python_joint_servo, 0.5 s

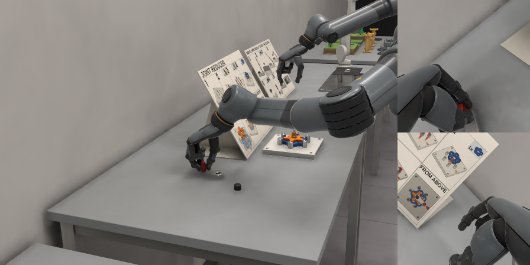R joints 43 113 -54 132 79 -36 34, 512 -342 965, 0 0 -100, 97 24 0, 26, tips 17 17 124, 26 76 125, 6 44 75, -13 40 67. L joints 30 74 -48 114 39 -57 62, 590 297 849, 0 0 -100, -100 -8 0, 3, tips 17 -36 123, 24 -54 125, 6 -58 125, -13 -40 64. Torso joints 608. Camera 48 1517 1373, 39 -87 -31, -91 -40 -3
right.servo_j([0.753, 1.969, -0.944, 2.300, 1.383, -0.623, 0.589])
right.gripper.move(0.026)
right.move_thumb(0.017, 0.017, 0.124)
right.move_index(0.026, 0.076, 0.125)
right.move_middle(0.006, 0.044, 0.075)
right.move_ring(-0.013, 0.040, 0.067)
left.servo_j([0.531, 1.297, -0.833, 1.996, 0.683, -0.996, 1.076])
left.gripper.move(0.003)
left.move_thumb(0.017, -0.036, 0.123)
left.move_index(0.024, -0.054, 0.125)
left.move_middle(0.006, -0.058, 0.125)
left.move_ring(-0.013, -0.040, 0.064)
torso.move(0.608)

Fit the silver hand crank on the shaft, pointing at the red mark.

right.servo_j([0.752, 1.971, -0.945, 2.300, 1.384, -0.621, 0.588])
right.move_index(0.027, 0.076, 0.125)
right.move_middle(0.006, 0.043, 0.075)
right.move_ring(-0.013, 0.040, 0.066)
left.servo_j([0.482, 1.497, -0.740, 2.153, 0.850, -0.926, 0.977])
left.gripper.move(0.000)
left.move_thumb(0.019, -0.051, 0.118)
left.move_index(0.023, -0.046, 0.122)
left.move_middle(0.006, -0.050, 0.120)
left.move_ring(-0.013, -0.041, 0.058)
